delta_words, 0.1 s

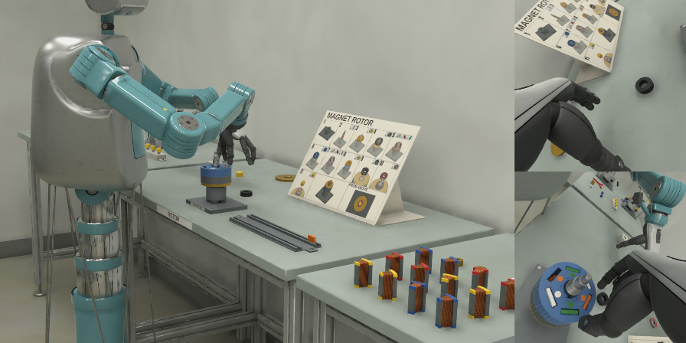R -84 407 2187, 2 100 0, -26 0 97, 31, tips 15 15 124, 15 79 125, 6 43 69. L -73 458 2432, 0 100 0, -95 0 32, 96, tips 15 13 123, 22 -106 124, 4 -106 125. Base. Camera 551, 0 20 98, 100 -1 0

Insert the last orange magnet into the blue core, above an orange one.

R right 17 up 5 near 29 cw 13 close 2t500501500i500499501m500501505 L right 0t500500500i500500500m500500500 B500500500
